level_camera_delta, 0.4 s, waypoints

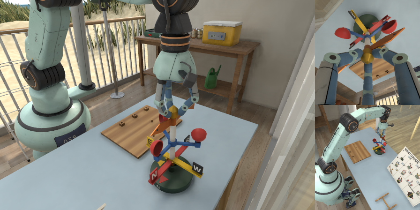R 35 235 374, 0 100 0, -96 0 29, 20, tips 0 -19 146, 15 9 146, -15 10 146. Base. Camera 1240, -1 51 86, 100 2 0

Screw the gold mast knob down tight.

R501499500500502500503t500498500i502501500m498501500 B500500500
